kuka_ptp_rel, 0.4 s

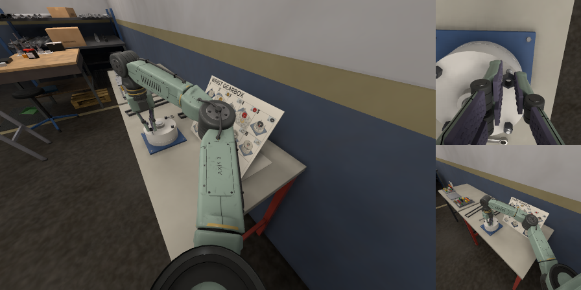R joints 14 104 -80 66 99 -105 -153, 804 206 120, 0 0 -100, -44 90 0, 12. Torso joints 614. Base. Head -8 42. Camera 239 -12 490, 73 -10 -67, -14 -99 0

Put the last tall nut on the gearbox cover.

PTP_REL {A1 0.24, A2 -0.67, A3 -0.10, A4 0.89, A5 -0.37, A6 0.47, A7 0.49}
GRIP(0.3)
